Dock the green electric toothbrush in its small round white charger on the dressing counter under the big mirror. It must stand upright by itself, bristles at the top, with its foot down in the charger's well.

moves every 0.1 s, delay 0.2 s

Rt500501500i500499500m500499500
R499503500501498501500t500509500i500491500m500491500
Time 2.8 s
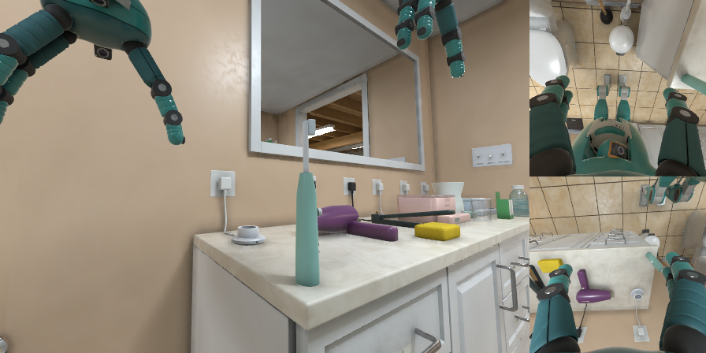C495 R563451322500600501415501447126t500425646i512574647m488574647e501430301 L458485302500600500585500552126t500575645i512426647m488426647e406449256

R496509500502496503500t500512500i500488500m500488500e497495492
R493515500503492506500t500511500i500489500m500489500e496490485
R491521501504489508500t500508499i500490499m500490499e497490485
R489525501505487510500t500507500i500489500m500489500
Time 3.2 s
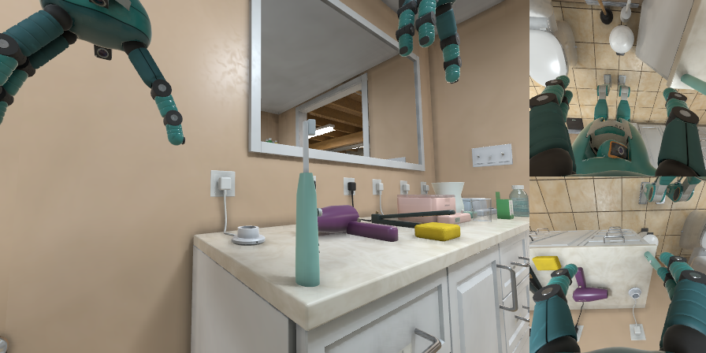C495 R562453322497600503418499443112t500435646i512564647m488564647e501429299 L458485302500600500585500552126t500575645i512426647m488426647e406449256

R489526501505486510500t500506500i500489500m500489500
R489526501505486510500t500506500i500495500m500495500
R489526501505487510500t500507500i500496500m500496500
R489526501505487510500t500507500i500497500m500497500
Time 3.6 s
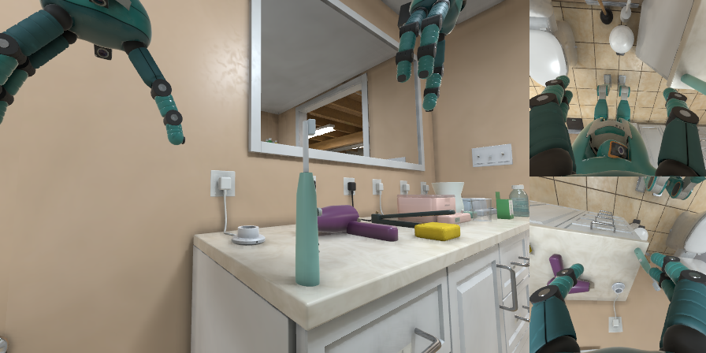C495 R556466323479597508434492425090t500444646i512551647m488551647e499425294 L458485302500600500585500552126t500575645i512426647m488426647e406449256

R489526501505486511500t500504501i500493500m500493500
R489526502506486511500t500500499i500498500m500498500
R489526502506486510500t500501500
R489526501505486510500t500512500i500492500m500492500e512494506
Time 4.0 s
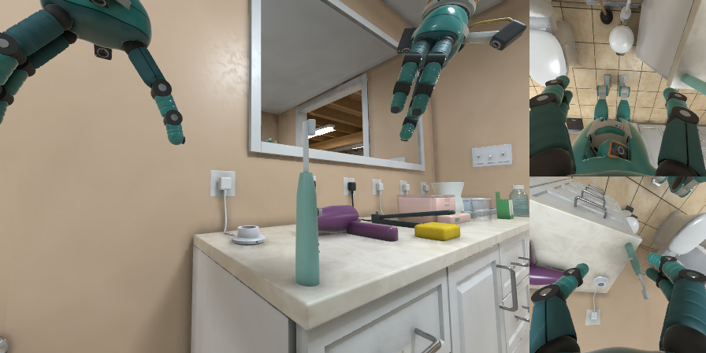C495 R552476324464593509450489414080t500449646i512547647m488547647e501424295 L458485302500600500585500552126t500575645i512426647m488426647e406449256

R489526501505487510500t500502500i500501500m500501500e514494508
R489526502505487510500
R489526502505486510500
R489527502505486510500
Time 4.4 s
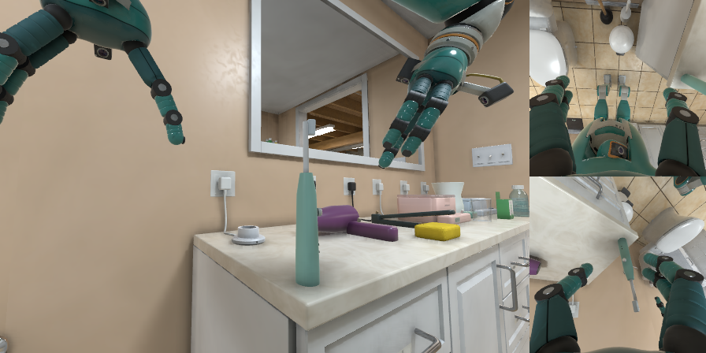C495 R546489325446584507474491404075t500453646i512545647m488545647e508422299 L458485302500600500585500552126t500575645i512426647m488426647e406449256

R489526502506487510500
R489526501506488510500
R490526501505488509500
R491522502503492506500
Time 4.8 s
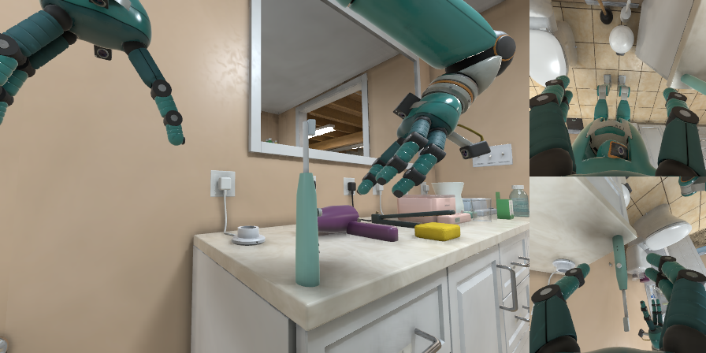C495 R540500326433574501495497400079t500451646i512548647m488548647e515424307 L458485302500600500585500552126t500575645i512426647m488426647e405449256

R492517502501497502500
R494511500
R497506500
hold
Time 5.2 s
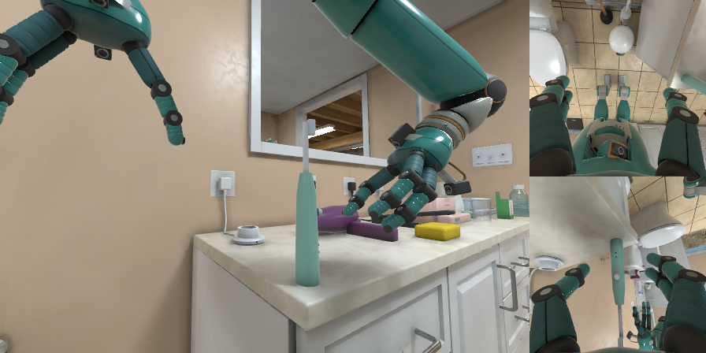C495 R537508326429571498503500400079t500451646i512548647m488548647e517427311 L458485302500600500585500552126t500575645i512426647m488426647e405449256

hold
R500500500
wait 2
R499501500
R493504500t500504500i500496500m500496500
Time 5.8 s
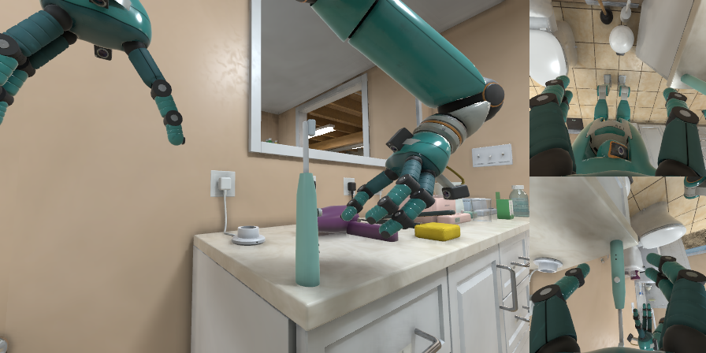C495 R536509326429571498503500400079t500451646i512548647m488548647e517428312 L458485302500600500585500552126t500575645i512426647m488426647e406449256

R484508500
R475511500t500504500i500495500m500495500e483503491
R470513500t500503500i500495500m500495500e481504489
R472511500i500495500m500495500
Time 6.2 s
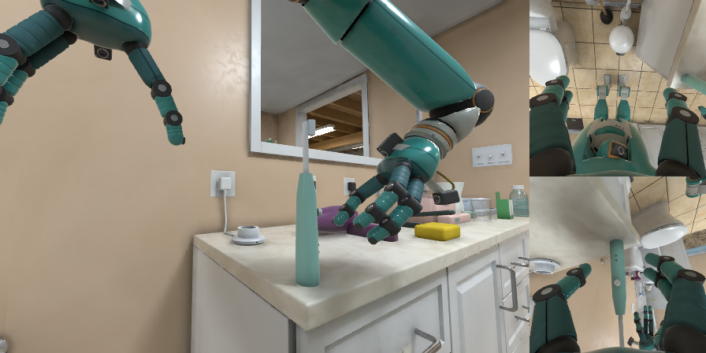C495 R532511327429571498503500400073t500454646i512545647m488545647e514429311 L458485302500600500585500552126t500575645i512426647m488426647e405449256

R477508499t500503500
R483506499t500501500i500499500m500499500
R489504500t500509499i500494499m500494499
R494502500t500503500i500499500m500499500
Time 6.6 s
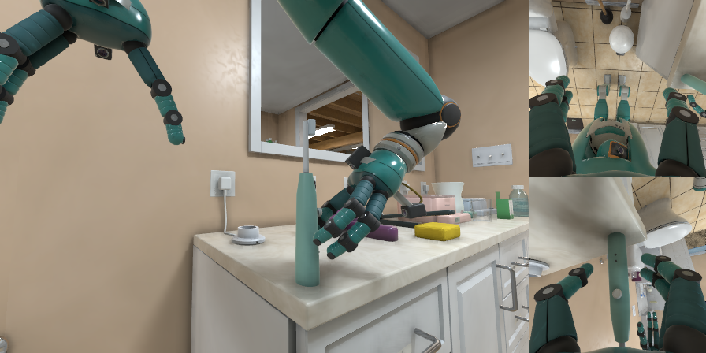C495 R519516327429571498503500400066t500457646i512540647m488540647e505431305 L458485302500600500585500552126t500575645i512426647m488426647e406449256

R497501500t500508499i500493499m500493499
R498500500t500498500i500502500m500502500
hold
hold
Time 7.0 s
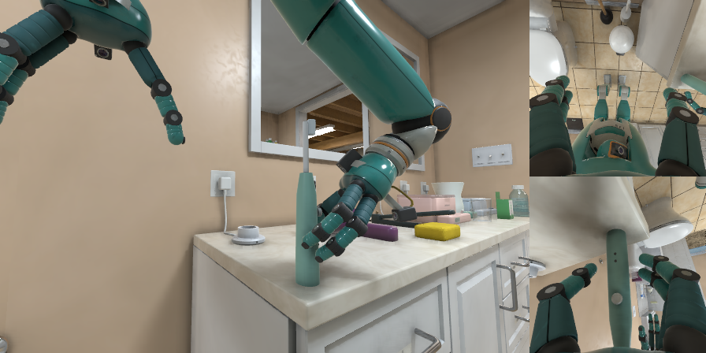C495 R518516327429571498503500400056t500463645i512536646m488536646e504431305 L458485302500600500585500552126t500575645i512426647m488426647e406449256

hold
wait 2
Rt500508500i500492500m500492500
R500500501t500512500i500488500m500488500
Rt500512500i500488500m500488500
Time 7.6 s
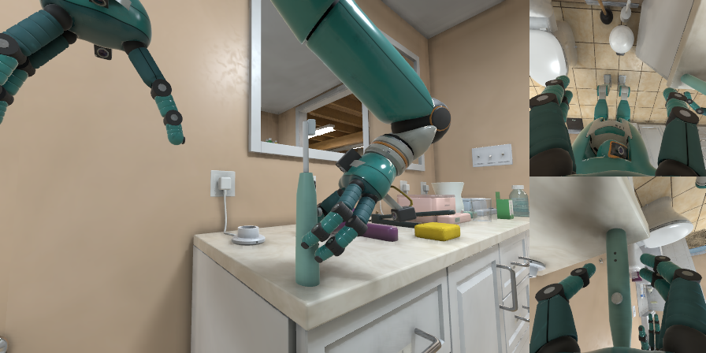C495 R517516327429571498503500400060t500461645i512538646m488538646e504431304 L458485302500600500585500552126t500575645i512426647m488426647e406449256

Rt500512500i500488500m500488500
Rt500512500i500488500m500488500
Rt500503500i500498500m500498500
Rt500512496i500491497m500491497
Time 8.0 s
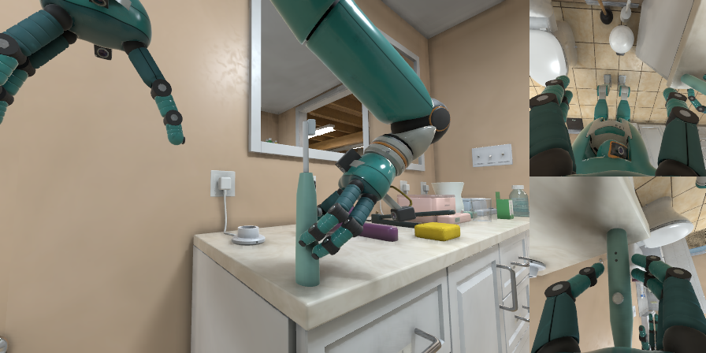C495 R517516327429571498503500400030t500476645i512524647m488524647e504431304 L458485302500600500585500552126t500575645i512426647m488426647e406449256

Rt500506499i500496499m500496499
Rt500516494i500487496m500487496
Rt500525489i500480493m500480493
R500498500t500528486i500477491m500477491
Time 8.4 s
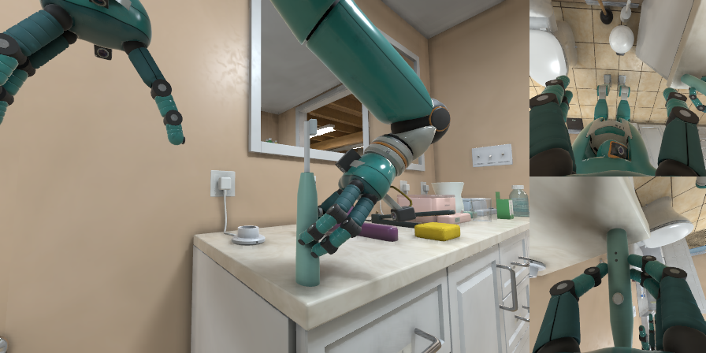C495 R517516327429571498503500400025t500479645i512521646m488521646e504431304 L458485302500600500585500552126t500575645i512426647m488426647e406449256

R499489501
R498478504500500499500
R494468513
R490464523500502499500t500526487
